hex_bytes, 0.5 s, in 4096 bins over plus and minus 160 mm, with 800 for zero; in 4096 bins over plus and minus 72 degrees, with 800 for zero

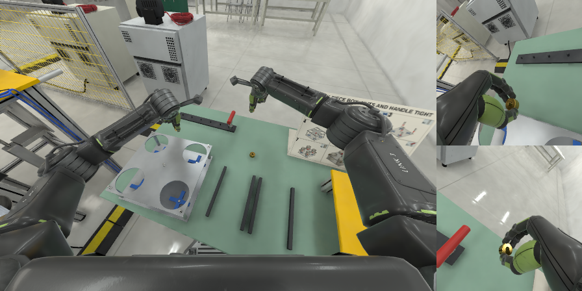R 166 446 582, 0 100 -1, 29 1 96, 16, tips 15 32 124, 24 63 125, 6 63 125, -10 43 56, -22 42 51. L -178 448 455, 0 100 1, 40 1 -92, 16, tips 15 -32 124, 23 -63 125, 6 -64 125, -10 -43 56, -22 -41 51. Base. Head 0 52. Camera 591, 0 79 62, 100 0 0

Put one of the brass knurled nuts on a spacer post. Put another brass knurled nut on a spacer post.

805800800800800800FEB80080080080080080080080080080080080080080080036C57E80D8027DD4D6FD9800800800800800800800800800800800800800800800800800800800800
